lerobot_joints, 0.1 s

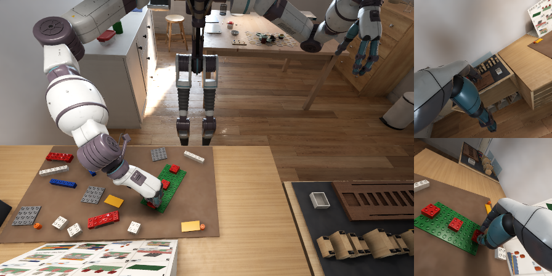R joints 87 40 -92 70 109 -43 -47, 816 -186 66, 0 0 -100, 45 89 0, 2, tips 22 42 153, 24 74 155, 9 54 93. L joints 8 59 44 127 70 -100 14, 454 544 411, 0 0 -100, -100 0 0, 119, tips 21 13 152, 30 -130 154, 6 -130 154. Torso joints 532. Base. Camera 1140 -51 748, -66 9 -74, 6 100 6
{"right_j1.pos": 87.3, "right_j2.pos": 39.6, "right_j3.pos": -92.4, "right_j4.pos": 69.6, "right_j5.pos": 109.0, "right_j6.pos": -43.2, "right_j7.pos": -46.6, "right_grip.pos": 1, "right_thumb_x.pos": 21.7, "right_thumb_y.pos": 42.0, "right_thumb_z.pos": 153.4, "right_index_x.pos": 24.4, "right_index_y.pos": 73.8, "right_index_z.pos": 155.4, "right_middle_x.pos": 8.9, "right_middle_y.pos": 54.3, "right_middle_z.pos": 92.5, "left_j1.pos": 8.2, "left_j2.pos": 59.3, "left_j3.pos": 44.4, "left_j4.pos": 127.0, "left_j5.pos": 70.5, "left_j6.pos": -100.1, "left_j7.pos": 13.6, "left_grip.pos": 100, "left_thumb_x.pos": 21.4, "left_thumb_y.pos": 13.5, "left_thumb_z.pos": 151.9, "left_index_x.pos": 29.9, "left_index_y.pos": -129.6, "left_index_z.pos": 153.6, "left_middle_x.pos": 5.7, "left_middle_y.pos": -130.1, "left_middle_z.pos": 154.5, "t1.pos": 532.4, "forward.pos": 0.0, "left.pos": 0.0, "turn_left.pos": 0.0}

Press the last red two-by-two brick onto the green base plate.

{"right_j1.pos": 87.8, "right_j2.pos": 39.3, "right_j3.pos": -93.4, "right_j4.pos": 69.3, "right_j5.pos": 109.8, "right_j6.pos": -42.8, "right_j7.pos": -46.9, "right_grip.pos": 0, "right_thumb_x.pos": 21.2, "right_thumb_y.pos": 47.1, "right_thumb_z.pos": 153.4, "right_index_x.pos": 24.4, "right_index_y.pos": 67.8, "right_index_z.pos": 155.4, "right_middle_x.pos": 8.9, "right_middle_y.pos": 54.3, "right_middle_z.pos": 92.0, "left_j1.pos": 8.2, "left_j2.pos": 59.3, "left_j3.pos": 44.4, "left_j4.pos": 127.0, "left_j5.pos": 70.5, "left_j6.pos": -100.1, "left_j7.pos": 13.6, "left_grip.pos": 100, "left_thumb_x.pos": 21.4, "left_thumb_y.pos": 13.5, "left_thumb_z.pos": 151.9, "left_index_x.pos": 29.9, "left_index_y.pos": -129.6, "left_index_z.pos": 153.6, "left_middle_x.pos": 5.7, "left_middle_y.pos": -130.1, "left_middle_z.pos": 154.5, "t1.pos": 532.3, "forward.pos": 0.1, "left.pos": 0.0, "turn_left.pos": 0.0}
